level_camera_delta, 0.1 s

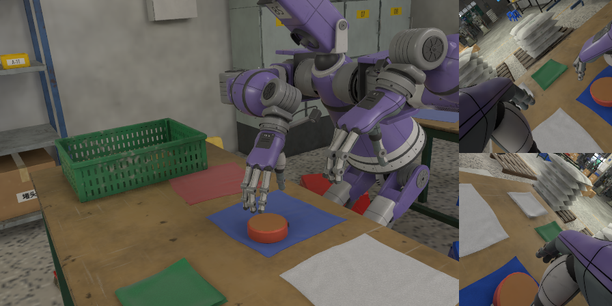R 64 377 802, 0 100 1, -51 1 -86, 96, tips 15 -12 123, 21 106 124, 4 106 125, -13 107 122. L 209 270 676, 0 100 0, 93 0 38, 96, tips 15 12 123, 21 -106 124, 4 -106 125, -13 -107 122. Camera 471, -2 32 95, 100 7 0

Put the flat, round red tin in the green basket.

R499506500500500500500t500501501i500500500m500499500r500499500 L500500500
